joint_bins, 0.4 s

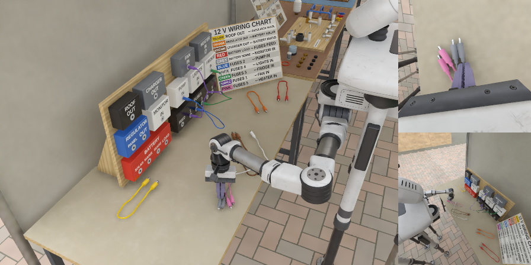R joints -99 87 96 118 103 92 49, 555 309 16, -6 16 -98, 93 36 0, 3. Torso joints 655. Base. Camera 145 1166 1051, 39 -69 -61, -88 -46 -4

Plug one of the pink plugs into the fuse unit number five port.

129 129 127 127 127 128 131 1 128 128 128 128
